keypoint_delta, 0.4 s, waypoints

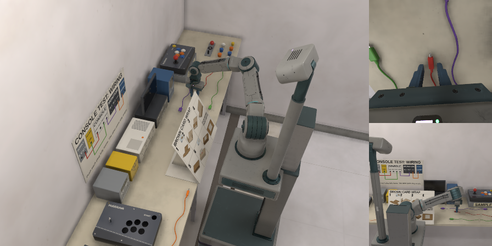R 87 1479 1671, 0 100 0, -90 1 43, 29. Base. Camera 1505, 1 72 69, 100 -1 0

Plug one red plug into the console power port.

R499508500 B500500500
